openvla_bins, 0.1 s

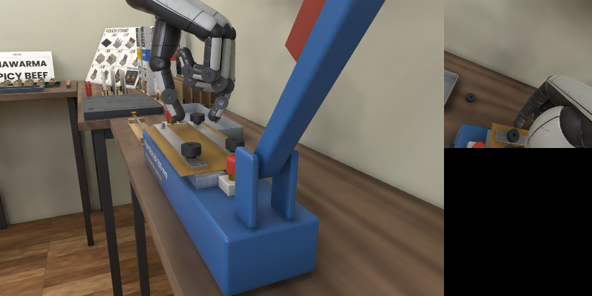R -39 -59 512, -1 95 31, 100 0 3, 18, tips 22 39 176, 21 94 178, 9 62 105, -14 57 94, -30 55 84. Base. Camera 205, 0 -95 -31

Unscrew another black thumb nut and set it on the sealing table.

128 128 128 128 156 138 33 128 128 128 128 128 128 128 128 128 128 128 128 128 128 128 128 128 128
